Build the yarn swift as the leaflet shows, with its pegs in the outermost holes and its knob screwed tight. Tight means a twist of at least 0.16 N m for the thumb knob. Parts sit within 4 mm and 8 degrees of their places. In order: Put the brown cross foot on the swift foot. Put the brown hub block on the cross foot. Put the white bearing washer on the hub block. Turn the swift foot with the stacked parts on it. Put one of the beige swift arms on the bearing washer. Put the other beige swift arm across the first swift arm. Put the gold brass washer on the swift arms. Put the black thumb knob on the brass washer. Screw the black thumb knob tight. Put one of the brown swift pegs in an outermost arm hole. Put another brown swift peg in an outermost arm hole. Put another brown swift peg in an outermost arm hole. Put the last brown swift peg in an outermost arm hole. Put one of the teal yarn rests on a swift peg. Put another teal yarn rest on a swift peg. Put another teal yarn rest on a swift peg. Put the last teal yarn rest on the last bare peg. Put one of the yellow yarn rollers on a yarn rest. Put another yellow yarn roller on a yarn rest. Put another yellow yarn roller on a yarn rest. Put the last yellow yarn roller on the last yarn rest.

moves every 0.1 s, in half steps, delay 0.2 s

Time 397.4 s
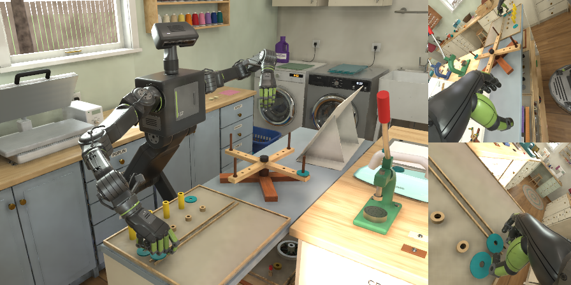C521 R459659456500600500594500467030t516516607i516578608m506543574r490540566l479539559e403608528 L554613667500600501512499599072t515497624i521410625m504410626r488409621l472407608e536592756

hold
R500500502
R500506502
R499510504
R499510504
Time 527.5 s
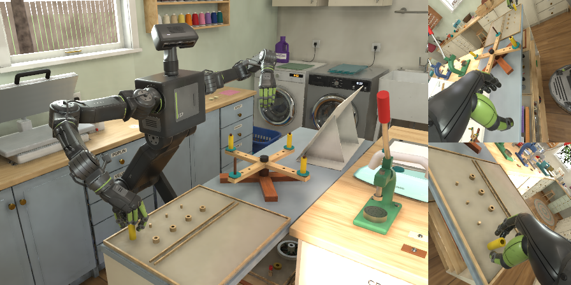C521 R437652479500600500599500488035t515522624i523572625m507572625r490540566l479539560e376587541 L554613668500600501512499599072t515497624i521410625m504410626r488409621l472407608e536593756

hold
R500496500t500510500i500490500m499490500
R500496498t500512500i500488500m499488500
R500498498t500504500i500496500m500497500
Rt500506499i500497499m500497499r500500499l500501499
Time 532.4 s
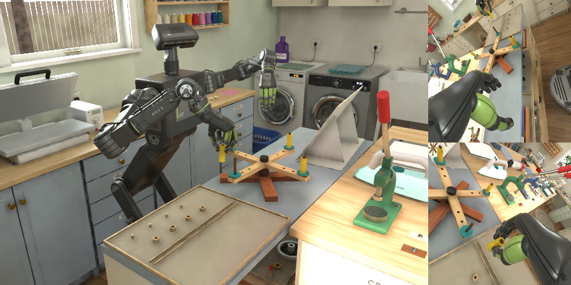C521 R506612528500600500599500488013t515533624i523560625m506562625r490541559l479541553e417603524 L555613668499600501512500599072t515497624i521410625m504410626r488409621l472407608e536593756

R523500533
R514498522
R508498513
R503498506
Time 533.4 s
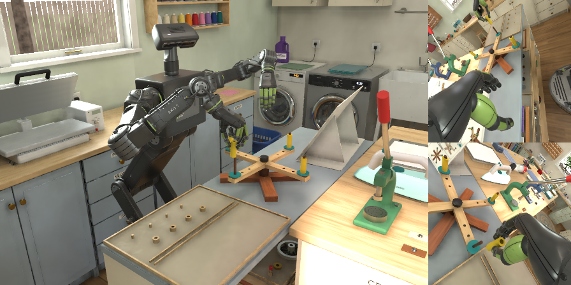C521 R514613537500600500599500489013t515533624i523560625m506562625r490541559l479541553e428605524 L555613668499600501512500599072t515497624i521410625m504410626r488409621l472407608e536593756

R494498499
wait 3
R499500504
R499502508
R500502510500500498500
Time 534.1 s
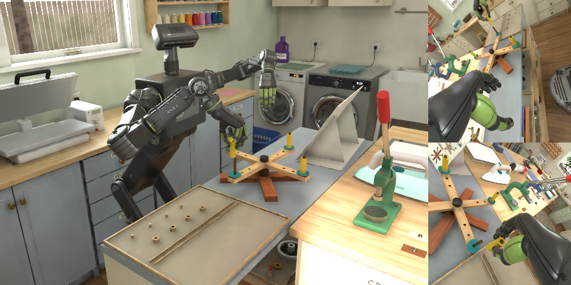C521 R513613537500600500599500489013t515533624i523560625m506562625r490541559l479541553e427605524 L555613668499600501512500599072t515497624i521410625m504410626r488409621l472407608e536593756

R500500510
R502500510499500496500
R502502510
R500502510502500498500
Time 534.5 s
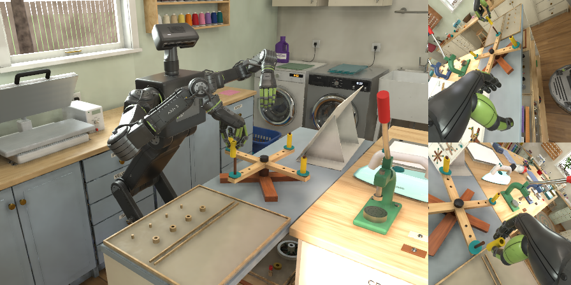C521 R514613539501600500599499488013t515533624i523560625m506562625r490541559l479541553e427605524 L555613668499600501512500599072t515497624i521410625m504410626r488409621l472407608e536593756

R500502512501500496500
R500502512
R500502510500500498500
R501502508500500498500
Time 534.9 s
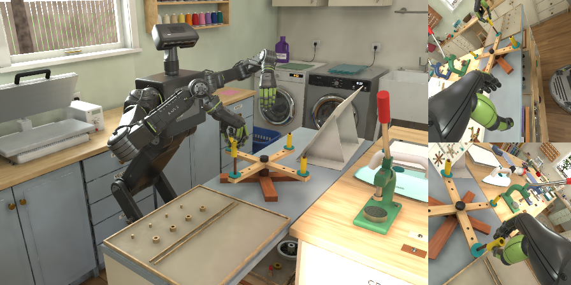C521 R515614541503600501599497488013t515533624i523560625m506562625r490541559l479541553e427606524 L555613668499600501512500599072t515497624i521410625m504410626r488409621l472407608e536593756

R501502504
R498502500
R496502499
R496502501
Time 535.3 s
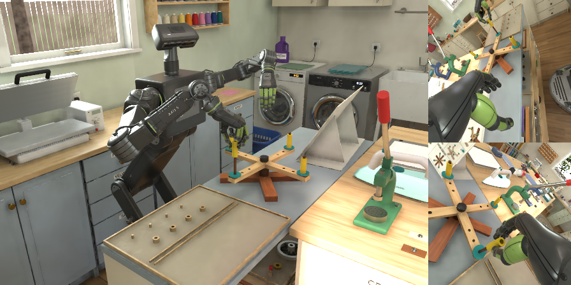C521 R515615543505600500599495488013t515533624i523560625m506562625r490541559l479541553e427607524 L555613668499600501512500599072t515497624i521410625m504410626r488409621l472407608e536593756

R498500500
hold
hold
hold
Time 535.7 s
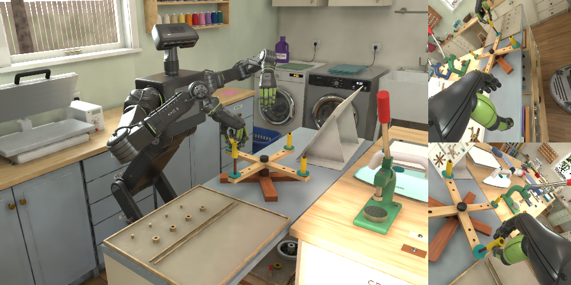C521 R515616543505600500599495488013t515533624i523560625m506562625r490541559l479541553e427607524 L555613668499600501512500599072t515497624i521410625m504410626r488409621l472407608e536593756

hold
R498498502
hold
R498500500
R498502500
R498502500
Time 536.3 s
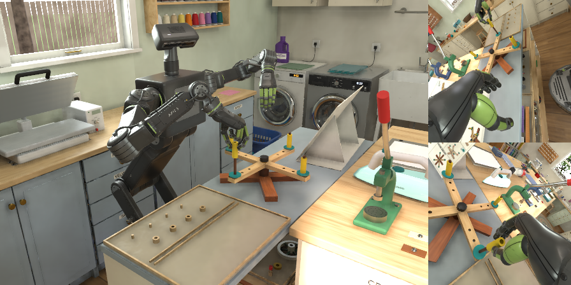C521 R515616543505600500599496488013t515533624i523560625m506562625r490541559l479541553e427607524 L555613668499600501512500599072t515497624i521410625m504410626r488409621l472407608e536593756

R496502501
R496502501
R498502500
Rm500496498r499501499
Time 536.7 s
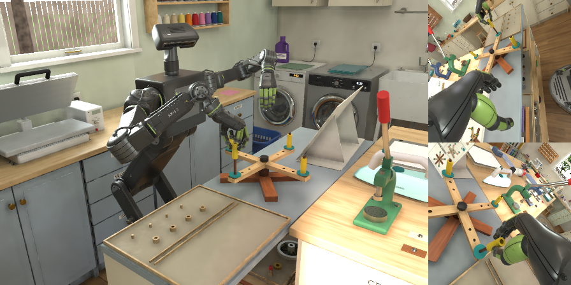C521 R515617543504600500599496488013t515533624i523560625m506562625r490541559l479541553e427608524 L555613668499600501512500599072t515497624i521410625m504410626r488409621l472407608e536593756

R498502500
R498504500
R498504500
R498504500
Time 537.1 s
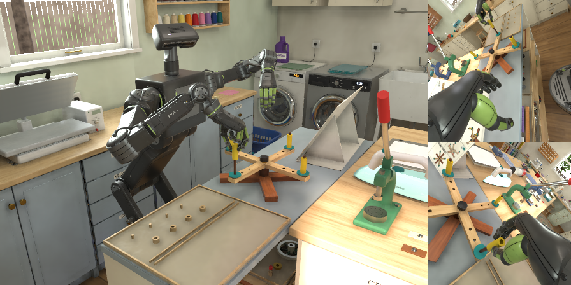C521 R515618543505600500599496488013t515533624i523560625m506561625r490542559l479541553e426608524 L555613668499600501512500599072t515497624i521410625m504410626r488409621l472407608e536593756

R496506501
R496508501
R498510500
R498510500
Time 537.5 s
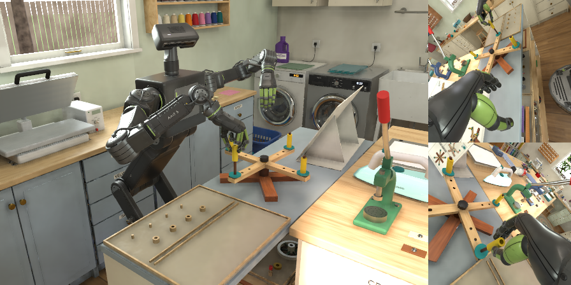C521 R515619543505600500599496489013t515533624i523560625m506561625r490542558l479541553e426608524 L555613668499600501512500599072t515497624i521410625m504410626r488409621l472407608e536593756

R498508500
R498508500
R498510500
R498510500
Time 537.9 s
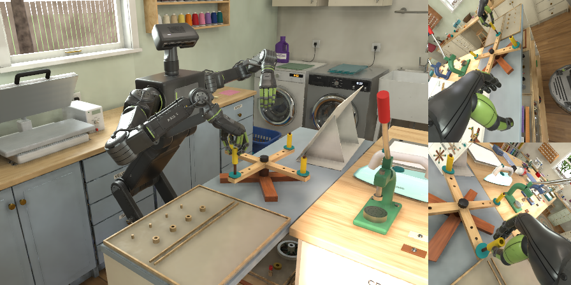C521 R515621543505600500599496488013t515533624i523560625m506561625r490542558l479541553e425609524 L555613668499600501512500599072t515497624i521410625m504410626r488409621l472407608e536593756

R498508500
R498508500
R498508500
R498510500
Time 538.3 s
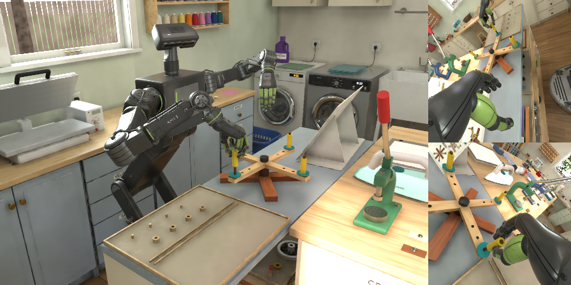C521 R515624543504600500599496488013t515533624i523560625m506561625r490542558l479541553e424610525 L555613668499600501512500599072t515497624i521410625m504410626r488409621l472407608e536593756

R496510501
R496510501
R498508500
R498508500
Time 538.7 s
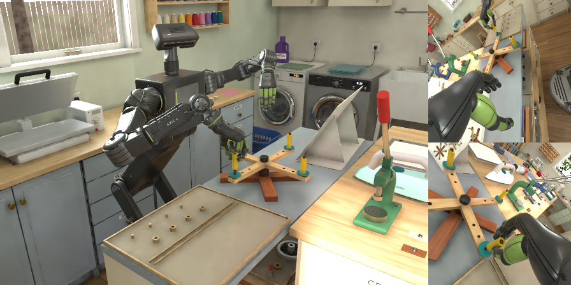C521 R515627543505600500599496489013t515533624i523560625m506561625r490542558l479541553e423611525 L555613668499600501512500599072t515497624i521410625m504410626r488409621l472407608e536593756

R498510500
R498510500
R498508500
R498508502
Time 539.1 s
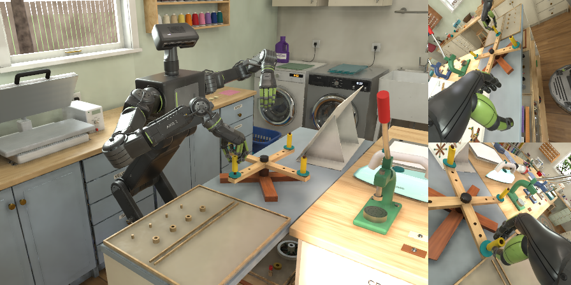C521 R515629543505600500599496489013t515533624i523560625m506561625r490542558l479541553e422612525 L555613668499600501512500599072t515497624i521410625m504410626r488409621l472407608e536593756

R498506502
R498506500
R498504500
hold
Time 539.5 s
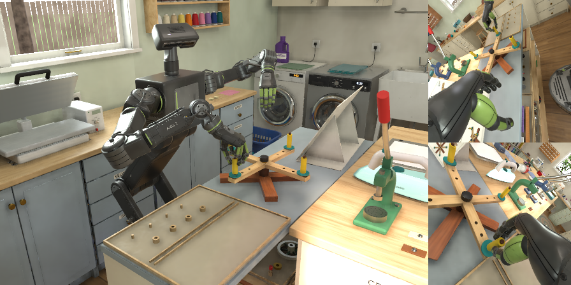C521 R515631543505600500599496488013t515533624i523560625m506561625r490542558l479541553e422613525 L555613668499600501512500599072t515497624i521410625m504410626r488409621l472407608e536593756

hold
hold
R500498500
hold
R500498498
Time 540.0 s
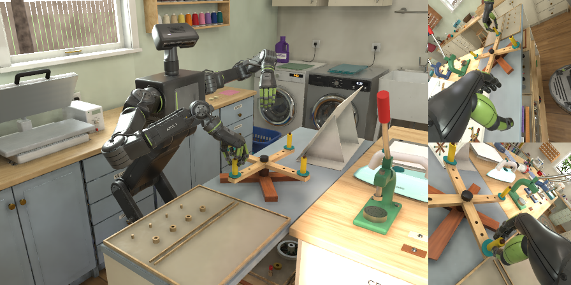C521 R515632543505600500599496488013t515533624i523560625m506561625r490542558l479541553e421613525 L555613668499600501512500599072t515497624i521410625m504410626r488409621l472407608e536593756

R500498498
R500498498
R500500498
hold
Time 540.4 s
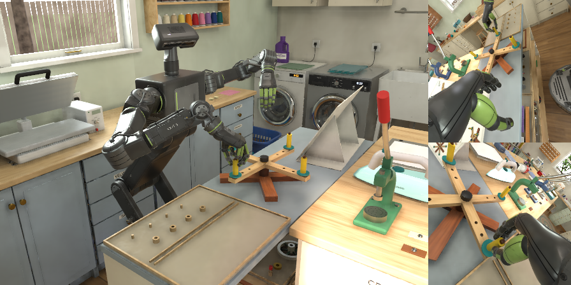C521 R516632543505600500599496488013t515533624i523560625m506561625r490542558l479541553e422613525 L555613668499600501512500599072t515497624i521410625m504410626r488409621l472407608e536593756

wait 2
Rt500502500m500499500
Rt501500500i500499500m500499500
Rt500498500i500502500m500502500
Rt500496500i500505500m500504500
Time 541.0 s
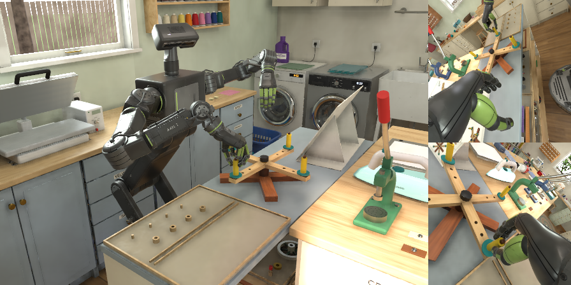C521 R516632542505600500599496488013t515532624i523560625m506561625r490542558l479541553e422613525 L555613668499600501512500599072t515497624i521410625m504410626r488409621l472407608e536593756

Rt499490500i500511500m500511500r500500502l500500502
Ri500510500r500500503l500498503
Rr500500504l501498503
Rt500497500i500503500l501498503
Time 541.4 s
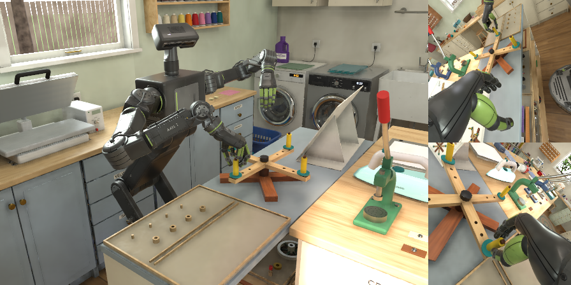C521 R516632542505600500599496488023t515528624i523565625m506567625r490542559l479541553e422613525 L555613668499600501512500599072t515497624i521410625m504410626r488409621l472407608e536593756

Rr500500502
Rr500500502l500500502
Rr500500502
Rl500500501
Rr500499501l500500501
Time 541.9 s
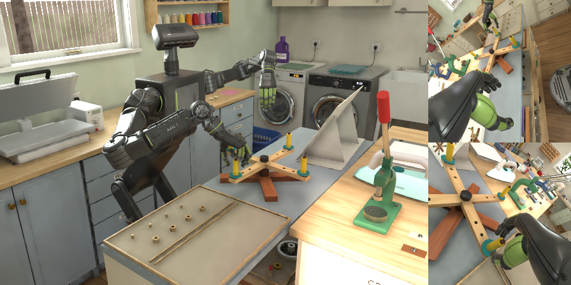C521 R516632542505600500599496488037t515521624i523572625m506573625r490541564l479539558e422613525 L555613668499600501512500599072t515497624i521410625m504410626r488409621l472407608e536593756

Rr500499501
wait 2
R498492500t500487500i500513500m500513500
R498484500t500477500i500523500m500523500
R498476500
R498468500i500511500
R498458500
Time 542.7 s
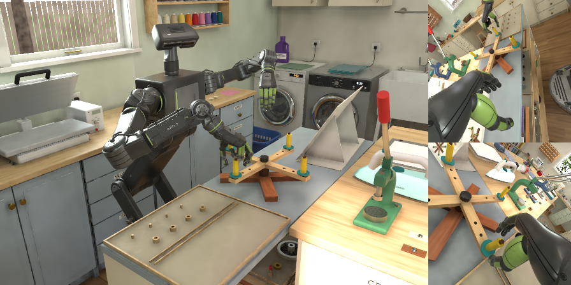C521 R516631542505600500599496488060t514510624i523585625m506585625r490540566l479539559e422613525 L555613668499600501512500599072t515497624i521410625m504410626r488409621l472407608e536593756

R494450501e509476495
R488446498500498500500
R480446491
R469456484500498502500
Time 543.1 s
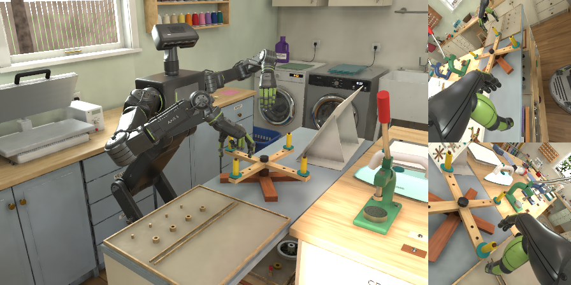C521 R516624542505600500599495489083t514498624i524596625m506596625r490540566l479539559e424609524 L555613668499600501512500599072t515497624i521410625m504410626r488409621l472407608e536593756

R456470478500496502500
R452478475500494502500
R450482475500494502500
R449482473500494502500
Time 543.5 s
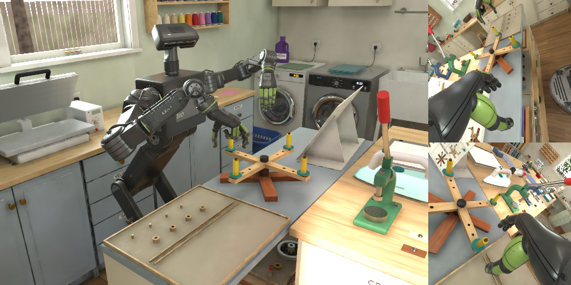C521 R509613539504600500599496491083t514498624i524596625m506596625r490540566l479539559e421605524 L555613668499600500512500599072t515497624i521410625m504410626r488409621l472407608e536593756

R451480473500494502500
R451482473498494502500
R451482473498496502500
R454484475501496504500
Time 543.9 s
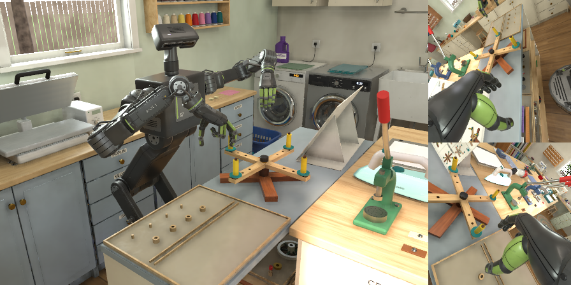C521 R499609533502600501600498495083t514498624i524596625m506596625r490540566l479539559e411602525 L555613668499600501512500599072t515497624i521410625m504410626r488409621l472407608e536593756

R458484478500496502500
R465488483500496502500
R474490486
R482492491500498502500
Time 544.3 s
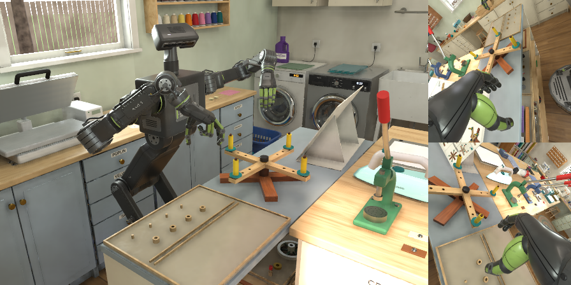C521 R489606527501600500600499499083t514498624i524596625m506596625r490540566l479539559e402600527 L555613668499600501512500599072t515497624i521410625m504410626r488409621l472407608e536593756

R489496496
hold
hold
R500498500
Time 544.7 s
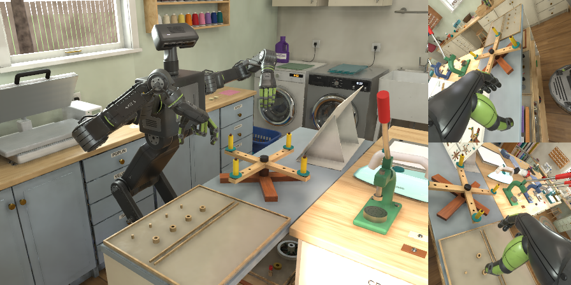C521 R484604525500600500600500501083t514498624i524596625m506596625r490540566l479539559e399599528 L554613668499600501512500599072t515497624i521410625m504410626r488409621l472407608e536593756

hold
hold
hold
hold
R500498502
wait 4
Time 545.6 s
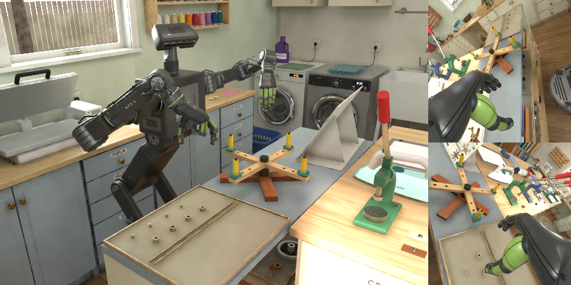C521 R484604525500600500600500501083t514498624i524596625m506596625r490540566l479539559e400599527 L555613668499600501512500599072t515497624i521410625m504410626r488409621l472407608e536593756

hold
hold
hold
hold
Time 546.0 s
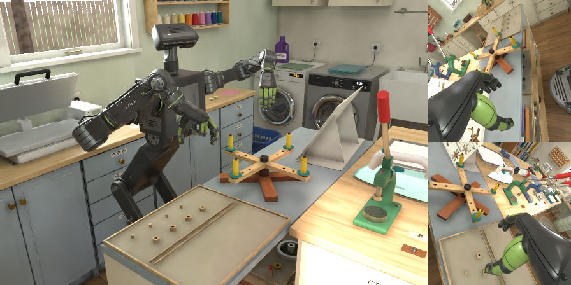C521 R484604525500600500600500501083t514498624i524596625m506596625r490540566l479539559e400599527 L555613668499600501512500599072t515497624i521410625m504410626r488409621l472407608e536593756

hold
hold
hold
hold
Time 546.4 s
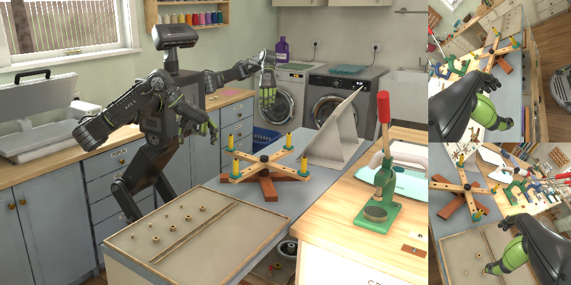C521 R484604525500600500600500501083t514498624i524596625m506596625r490540566l479539559e400599527 L555613668499600501512500599072t515497624i521410625m504410626r488409621l472407608e536593756

done
